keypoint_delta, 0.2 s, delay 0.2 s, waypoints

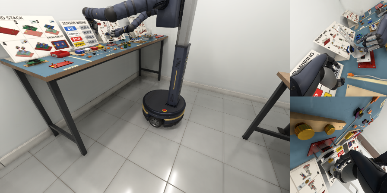R -359 168 1460, -89 3 46, -41 39 -82, 12, tips 15 33 125, 24 59 126, 6 61 126, -10 40 66, -21 39 59. L -477 146 1352, -3 97 26, 12 26 -96, 20, tips 15 -23 124, 15 -71 125, 6 -43 74, -9 -40 66, -22 -39 59. Base. Camera 1127, 1 55 83, 100 -2 0

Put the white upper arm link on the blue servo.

R494501503497500494503494507t500505499i500497499m500496498r500500499l500500500 L501500500499500504500502495t500500500i500500500m500500500r500500500l500500500 B500500500
